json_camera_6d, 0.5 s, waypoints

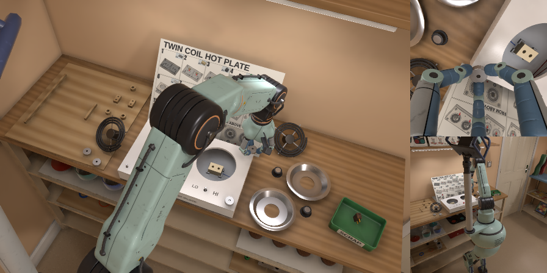R 148 37 1123, -5 59 80, -94 -31 17, 21, tips 0 -19 146, 16 9 145, -16 9 146. Base. Camera 1030, 5 -60 -80
{"arm": {"position": [0.148, 0.037, 1.123], "rotation": [-0.351, 0.744, -0.568, -0.935, -0.311, 0.171], "gripper": 0.021, "thumb": [0.000, -0.019, 0.146], "index": [0.016, 0.009, 0.145], "middle": [-0.016, 0.009, 0.146]}, "base": [0.000, 0.000, 0.000]}

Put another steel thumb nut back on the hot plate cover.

{"arm": {"position": [0.125, 0.017, 1.129], "rotation": [0.488, 0.716, -0.500, -0.872, 0.365, -0.327], "gripper": 0.007, "thumb": [0.000, -0.004, 0.138], "index": [-0.002, -0.001, 0.135], "middle": [0.002, -0.002, 0.136]}, "base": [0.000, 0.000, 0.000]}
